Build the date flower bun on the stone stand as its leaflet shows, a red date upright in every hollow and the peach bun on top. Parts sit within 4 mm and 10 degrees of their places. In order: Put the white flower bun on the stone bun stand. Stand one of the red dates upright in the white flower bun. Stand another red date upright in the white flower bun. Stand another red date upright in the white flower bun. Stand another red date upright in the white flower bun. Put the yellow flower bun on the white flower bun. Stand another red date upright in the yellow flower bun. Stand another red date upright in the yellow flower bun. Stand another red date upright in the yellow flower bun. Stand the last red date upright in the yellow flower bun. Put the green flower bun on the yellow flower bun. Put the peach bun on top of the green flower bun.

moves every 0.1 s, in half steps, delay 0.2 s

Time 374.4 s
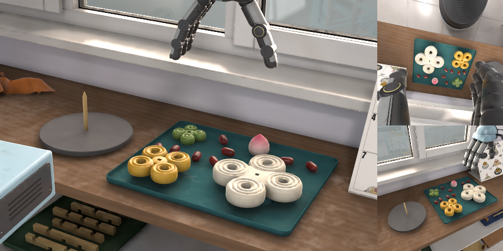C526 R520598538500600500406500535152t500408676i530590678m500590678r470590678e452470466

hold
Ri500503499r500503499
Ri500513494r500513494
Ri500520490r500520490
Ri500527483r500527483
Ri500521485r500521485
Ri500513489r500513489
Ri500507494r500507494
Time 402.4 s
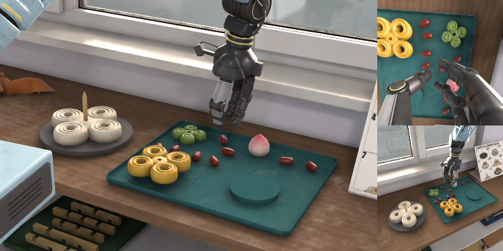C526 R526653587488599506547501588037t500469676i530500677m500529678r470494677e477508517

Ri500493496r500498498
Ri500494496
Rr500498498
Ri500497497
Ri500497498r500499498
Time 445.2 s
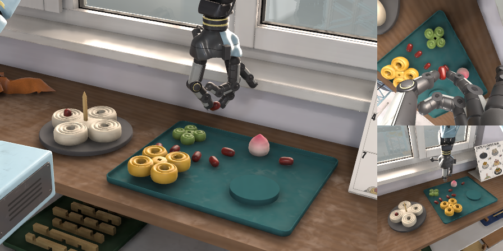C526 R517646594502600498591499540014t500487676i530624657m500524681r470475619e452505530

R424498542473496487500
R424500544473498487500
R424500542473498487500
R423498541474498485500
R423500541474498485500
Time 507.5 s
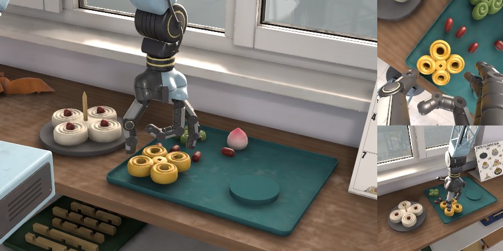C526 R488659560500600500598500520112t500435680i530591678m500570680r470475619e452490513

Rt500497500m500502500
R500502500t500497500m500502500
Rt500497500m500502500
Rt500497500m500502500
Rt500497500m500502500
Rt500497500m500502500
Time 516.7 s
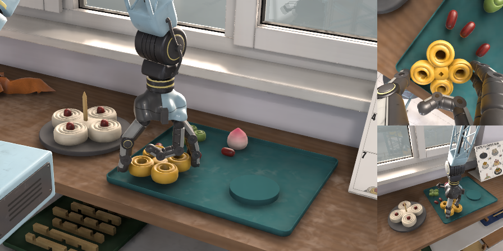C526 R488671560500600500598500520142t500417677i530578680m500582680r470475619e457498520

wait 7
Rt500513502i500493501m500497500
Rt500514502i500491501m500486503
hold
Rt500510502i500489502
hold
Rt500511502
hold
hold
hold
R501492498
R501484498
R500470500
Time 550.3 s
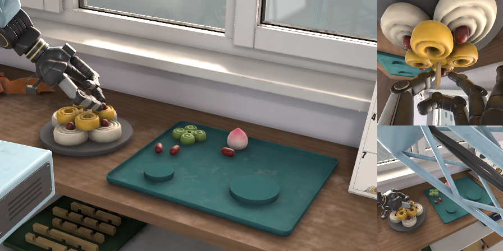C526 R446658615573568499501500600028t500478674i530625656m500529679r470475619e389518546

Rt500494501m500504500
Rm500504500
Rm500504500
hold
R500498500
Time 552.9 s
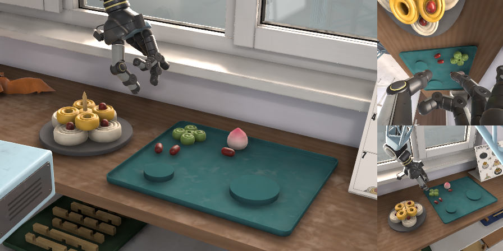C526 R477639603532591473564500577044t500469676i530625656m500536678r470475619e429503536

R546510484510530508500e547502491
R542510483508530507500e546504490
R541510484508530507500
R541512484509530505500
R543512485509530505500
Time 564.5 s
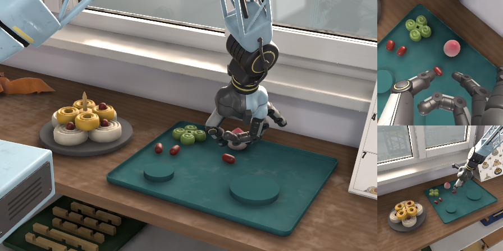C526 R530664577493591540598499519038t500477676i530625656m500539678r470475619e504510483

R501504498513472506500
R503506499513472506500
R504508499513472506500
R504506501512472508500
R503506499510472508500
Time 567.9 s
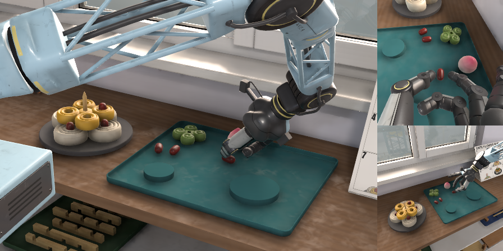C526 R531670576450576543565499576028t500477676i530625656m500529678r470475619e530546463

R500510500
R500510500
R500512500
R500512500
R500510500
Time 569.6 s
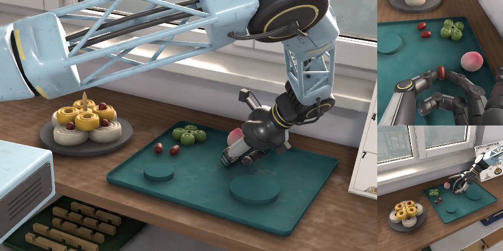C526 R531675576450576543565499576019t500483677i530625656m500525679r470475619e531551463

Rt500506499
Rt500506499m500495499
Rt500506499
Rt500506498
Rt500507497
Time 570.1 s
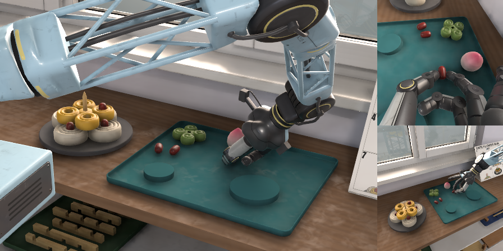C526 R531675576450576543565499576014t500487676i530625656m500524680r470475619e531551463

hold
hold
hold
hold
hold
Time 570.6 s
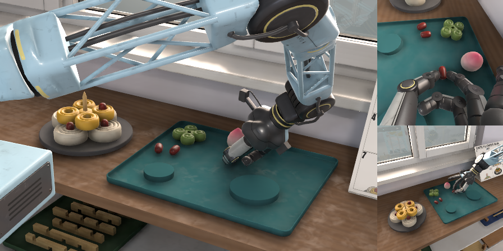C526 R531675576450576543565499576014t500488676i530625656m500525680r470475619e531551463

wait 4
R500494500
R499484502
R499468502
R497456501498500499500
R489446502495500496500
R478440507491502490500
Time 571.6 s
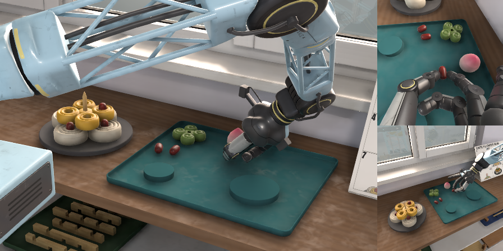C526 R531671576450576543565499576014t500488676i530625656m500525680r470475619e530548462

R469440511488502485500
R462444512485502482500
R459454514483504482500
R458460513481504481500
R456468512481504481500
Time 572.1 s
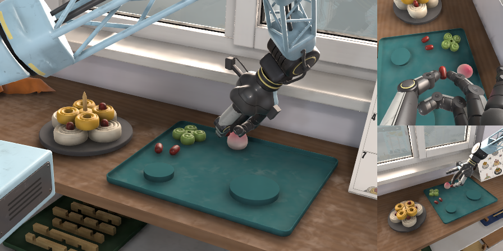C526 R525657578459584537566500575014t500488676i530625656m500525680r470475619e520527468

R456472512483502482500
R456476512483502482500
R456476512481502481500
R455478514482502479500e419450559
R454478516482502479500
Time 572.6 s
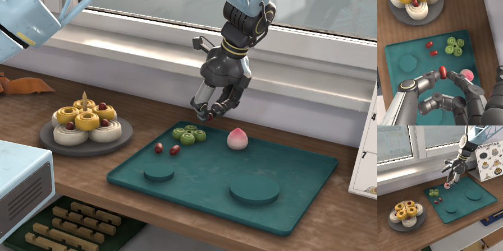C526 R514649581475594524569500572014t500488676i530625656m500525680r470475619e501507484

R455480514481504481500
R453482514481504481500
R452484516482502479500
R452484516482502479500
R451488515481502481500
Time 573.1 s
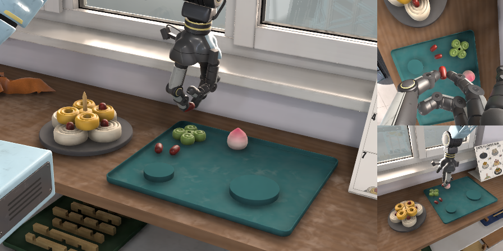C526 R502643585493599508571499570014t500488676i530625656m500525680r470475619e479496499

R451490515481502481500
R450492517481504481500
R449492519482504479500
R447496518482504479500
R446498517481504481500
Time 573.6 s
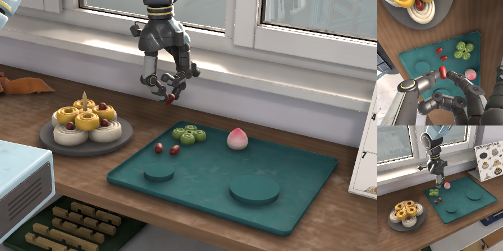C526 R490640589510599492573498568014t500488676i530625656m500525680r470475619e459493512

R443500519481504481500e449522550
R439500519481504481500
R437500519480506483500
R434502520480506483500
R435504522481506481500
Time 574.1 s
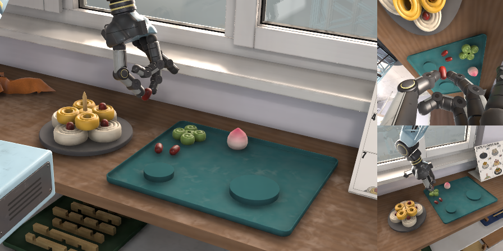C526 R475639593526593475575496566014t500488676i530625656m500525680r470475619e444496525

R435506522481508481500
R433504522482508483500
R436504520482508485500
R439504519482508485500
R439506519482508485500
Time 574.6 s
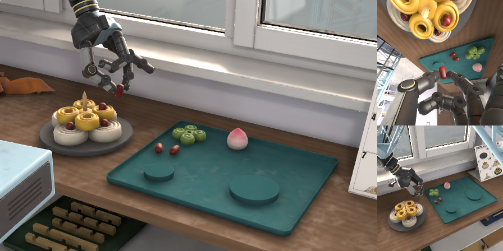C526 R458639599538582458579494561014t500488676i530625656m500525680r470475619e429507539

R436506520482508485500e457562545
R441510518484508486500e460564543
R459528514489504490500e470560538
R478546507492502493500
R495552502
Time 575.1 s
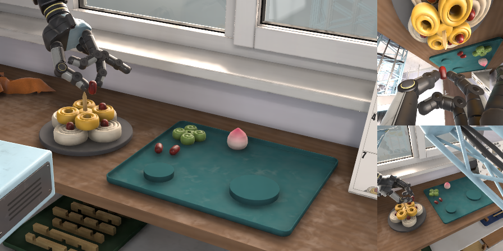C526 R441640604544569443583493555014t500488676i530625656m500525680r470475619e417522551

R499548502
R500534500
R500522500
R500510500
hold
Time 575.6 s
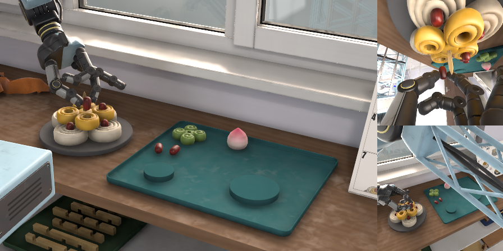C526 R438652605546565440583492555014t500488676i530625656m500525680r470475619e414533557

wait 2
R500500500
hold
R500504500
R497506501
R497506501
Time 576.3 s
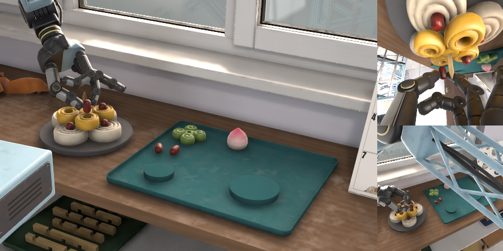C526 R438653605546566440583492555014t500488676i530625656m500525680r470475619e414534557

R497506501
R500506500
R500508500
R500508500
R500508500
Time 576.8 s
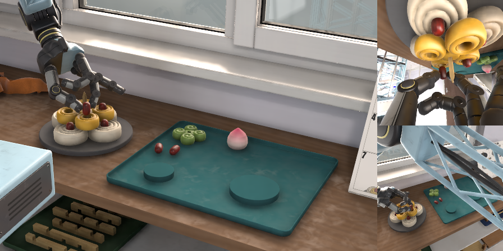C526 R438655605546566440583492555014t500488676i530625656m500525680r470475619e413535558

R500506500
R501504498
R501504498
R501504498
hold
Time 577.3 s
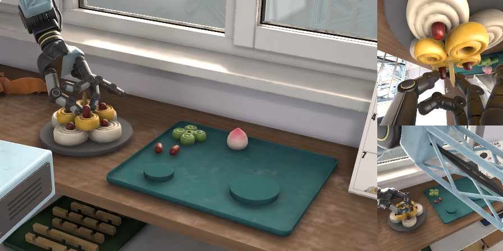C526 R438657605546566440583492555014t500488676i530625656m500525680r470475619e413536559

hold
hold
R500500500
hold
R497500501
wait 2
R500500500
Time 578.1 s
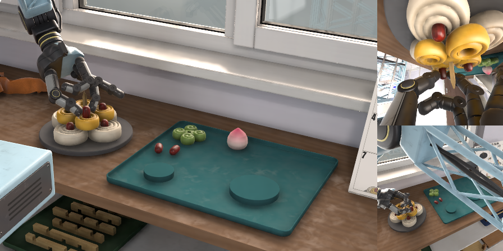C526 R437657605546566440583492555014t500488676i530625656m500525680r470475619e413537559

hold
hold
Rt500497499m500504500
R500500500m500503500
Rt500497499m500503500
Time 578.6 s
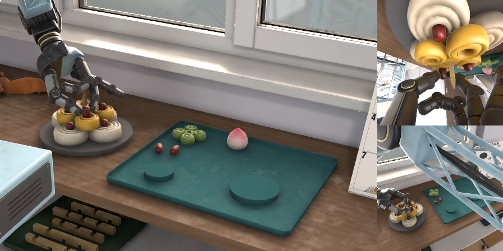C526 R437657605546566440583492555013t500489675i530625656m500526680r470475619e413537559

Rt500497499m500503499
Rt500495500
Rt500494500m500503499
Rt500493501
Rt500493501m500503499
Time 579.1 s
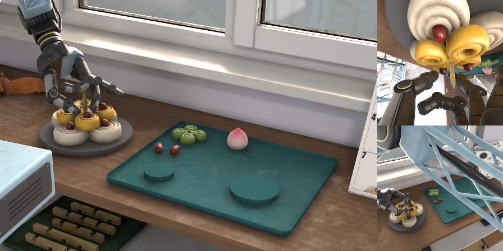C526 R437657605546566440583492555023t500484674i530625656m500530680r470475619e413537559

Rt500493501m500502499
Rm500501499
hold
hold
R500494500
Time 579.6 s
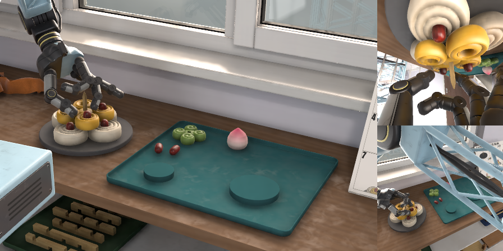C526 R437657605546566440583492555035t500475675i530625656m500533678r470475619e413537559

R500486500
R500476500
R500466500
R501458498
R503454499e510470484
R508454496503496503500
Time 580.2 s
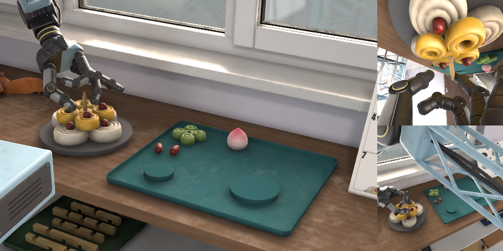C526 R437653605546566440583492555035t500474675i530625656m500533678r470475619e413534557

R515458493506490506500
R520464490509482510500
R527472488513478513500
R532480488512478515500
R534484488512478515500
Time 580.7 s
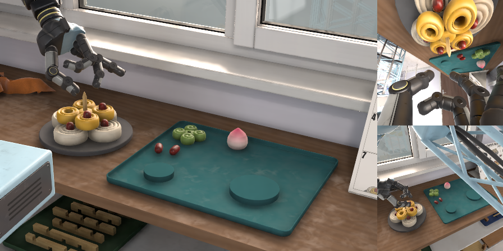C526 R440642604547570447579493561035t500474675i530625656m500533678r470475619e416521551

R533488490512480515500
R531490489511480517500
R529492491509480516500
R526496492508484513500
R519498494508488509500
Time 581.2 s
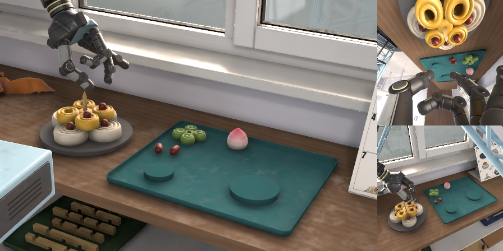C526 R449638601546582465566496575035t500474675i530625656m500533678r470475619e423505539

R510498495504494506500
R503500497
hold
R500500500500500500500
hold
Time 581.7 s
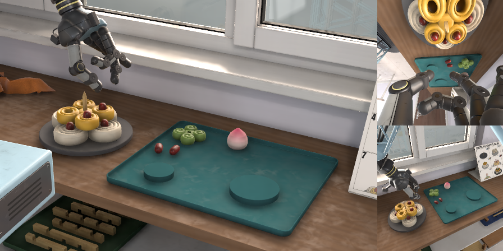C526 R453638600542586473559497581035t500474675i530625656m500533678r470475619e427500533

hold
R502500501501496503500
R506500500502494505500
R510498497504488508500
R513498494505482510500
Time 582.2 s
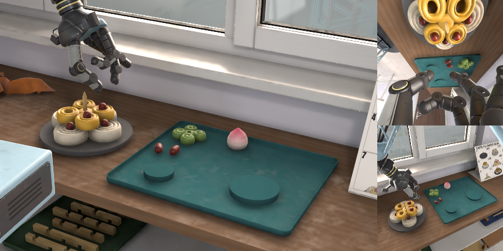C526 R453638600542587473558497582035t500474675i530625656m500533678r470475619e428500533

R517498493508478513500
R519500494507476515500
R522500493507476517500
R523500493507474517500
R523500493506474519500e551484462
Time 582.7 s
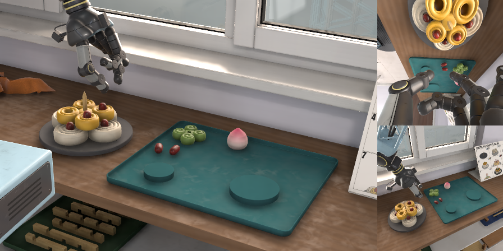C526 R456638599537592485543498590035t500474675i530625656m500533678r470475619e433494526

R525500494504476518500e554488466
R525500494502476518500e553492467
R525502494502474518500
R525504494502474518500
R527504494502474518500
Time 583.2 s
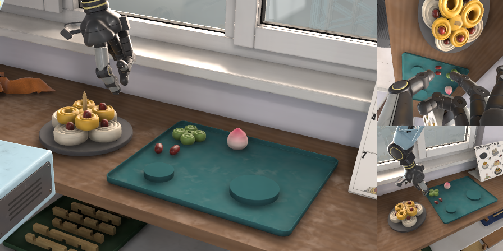C526 R462638598524597496521499598035t500474675i530625656m500533678r470475619e446490517

R527504494501474517500
R527504494498476518500
R528504497498476518500
R528504497498474518500
R529506495498474518500
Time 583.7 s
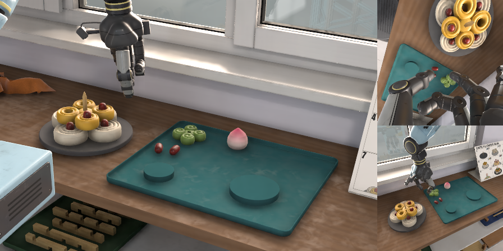C526 R469639596509600501496500600035t500474675i530625656m500533678r470475619e461492510

R531506496497474516500
R530508493495474515500
R529508495495474515500
R529510495494476517500
R529510495494476517500
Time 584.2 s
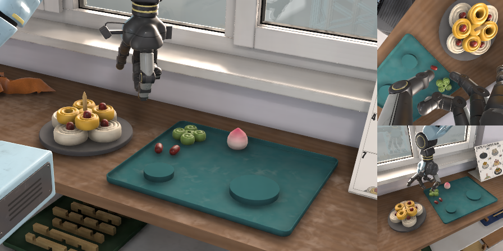C526 R476640595493600498472500596035t500474675i530625656m500533678r470475619e478499506

R529510495493474515500e553548499
R529510495492474512500
R529512495492474512500
R529512495491474514500
R529516495489474513500
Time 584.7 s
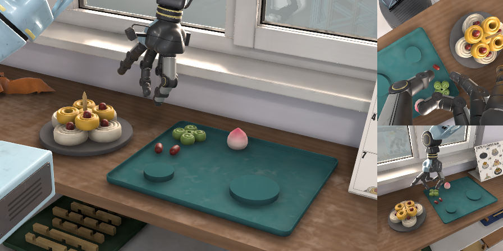C526 R484643593481598489449500586035t500474675i530625656m500533678r470475619e492511505

R531520496490474511500
R529526495490472509500
R529530495489472509500
R529538495489474509500
R527544496489476509500
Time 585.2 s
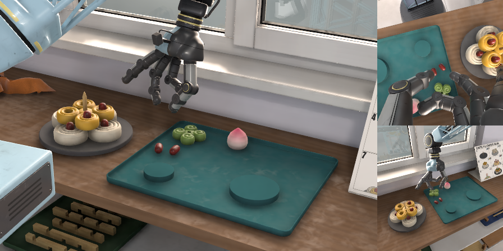C526 R492647592475593475429499570035t500474675i530625656m500533678r470475619e499525509

R520552496492482506500
R511560499496490501500
R504558499498496499500e509542516
R501550498
R500536500
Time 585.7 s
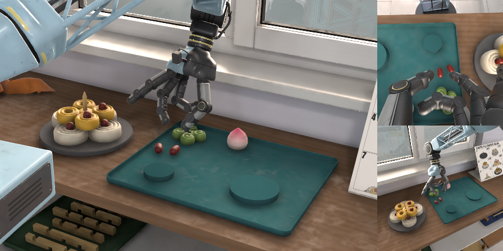C526 R498660590474589463417499556035t500474675i530625656m500533678r470475619e503540517

R500522500
R500510500
hold
hold
hold
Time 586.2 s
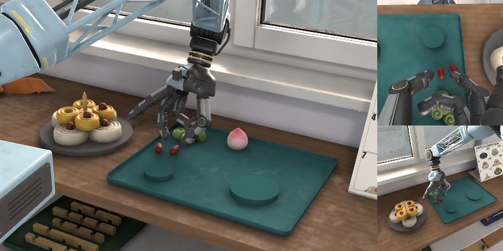C526 R498669590474589462417500556035t500474675i530625656m500533678r470475619e504546519

Rt500501500m500497500
hold
Rm500497500
Rm500496500
hold
Rm500496500
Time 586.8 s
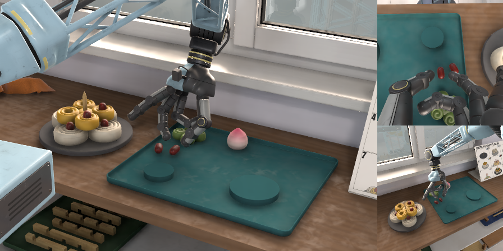C526 R498669590474589463417500556032t500475675i530625656m500530678r470475619e504546519

Rm500497500
hold
hold
Rm500499500
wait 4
R502502501
R503506499
R503510499
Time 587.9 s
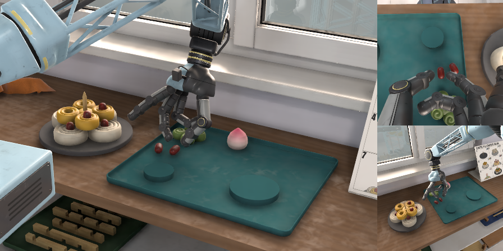C526 R498669590474589463417500556026t500475675i530625656m500524678r470475619e504546519

R503510499
R500510500
R498510499
R498510499
R500510500
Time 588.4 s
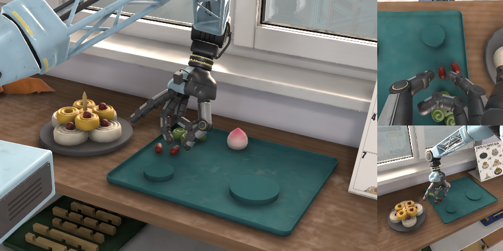C526 R499671590474589463417500556026t500475675i530625656m500524678r470475619e504547520

R500508500
R500508500
R498506499
hold
R500502500
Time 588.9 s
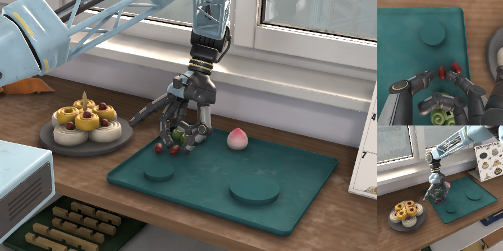C526 R499674590474589463417500556026t500475675i530625656m500524678r470475619e504549520

hold
R500500500
hold
hold
Rt500503501m500497500
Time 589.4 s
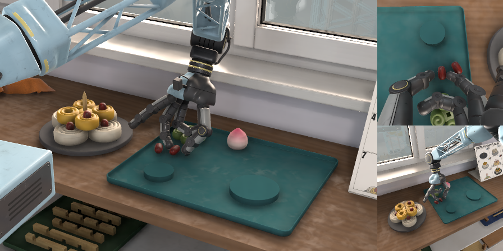C526 R499674590474589463417500556026t500475675i530625656m500524678r470475619e504549520

hold
Rt500503501
Rt500503501m500497501
Rt500504501
Rt500505500m500497500
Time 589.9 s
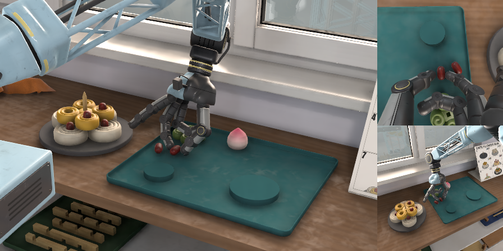C526 R499674590474589463417500556021t500478676i530625656m500522678r470475619e504549520

Rt500506500m500496500
Rt500506499m500496499
Rt500507498
Rt500508498m500495499
Rt500509497m500494498
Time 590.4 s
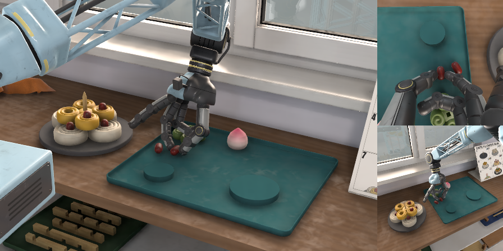C526 R499674590474589463417500556014t500483677i530625656m500520679r470475619e504549520

Rt500509497
Rt500510496m500494498
hold
hold
hold
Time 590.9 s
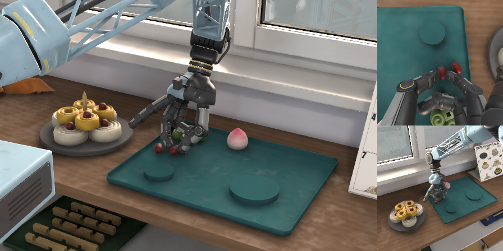C526 R499674590474589463417500556013t500487676i530625656m500523680r470475619e504549520

hold
hold
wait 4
R498492499
R498484499
R500468500
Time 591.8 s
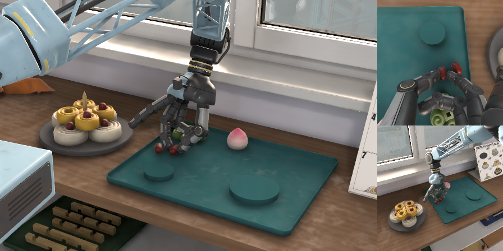C526 R499674590474589463417500556013t500488675i530625656m500524680r470475619e504549520

R500452500
R494440500503504497500e496456480
R489436501508510494500e496440467
R484442499511516491500e494432462
R479448499514518490500
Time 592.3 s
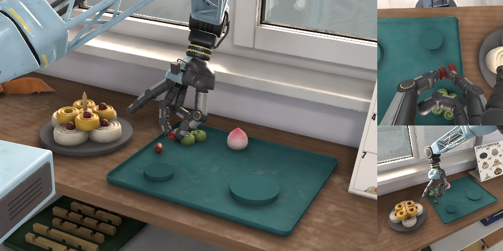C526 R497663590475590465418500558013t500488675i530625656m500524680r470475619e503542518

R477456499514518490500
R480460497515518488500
R477468500513518487500
R472472501513518487500
R470476502513518486500
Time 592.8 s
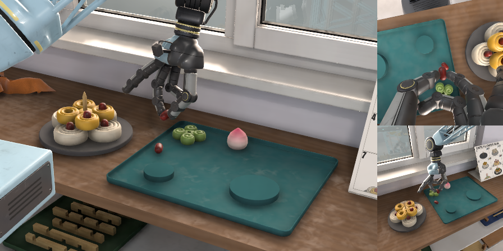C526 R492651590481596480429500570013t500488675i530625656m500524680r470475619e499523508

R468476502513518486500
R466476501513516486500
R468480502513516486500
R466482501513516486500
R463482502512516483500
